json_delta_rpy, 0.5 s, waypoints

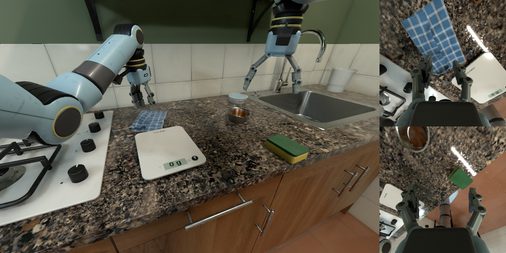R 641 6 170, 0 0 -100, 0 -100 0, 104. L 584 416 78, 11 -1 -99, -6 -100 0, 48. Head 24 29. Camera 155 38 289, 80 36 -48, 41 -91 0

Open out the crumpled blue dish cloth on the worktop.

{"right": {"position": {"x": 0.4, "y": -0.1, "z": -0.4}}, "left": {"position": {"x": -9.9, "y": 15.1, "z": -26.7}, "rotation": {"roll": -2.4, "pitch": 5.1, "yaw": -37.4}, "grip": 0.04}}
